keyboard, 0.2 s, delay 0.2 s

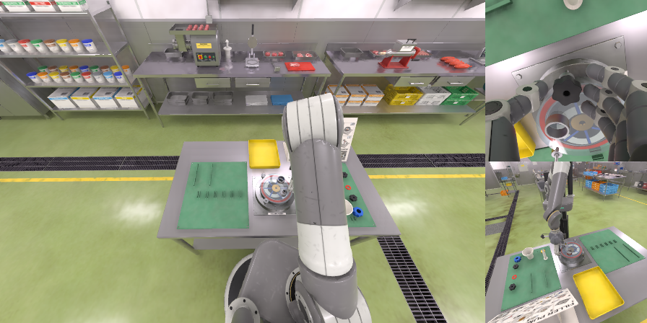R 297 795 442, 0 100 0, -35 0 -94, 50, tips 0 -38 176, 30 35 178, 0 35 178, -30 35 178. Base. Camera 910, 0 80 60, 100 0 0

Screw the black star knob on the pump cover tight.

> q22
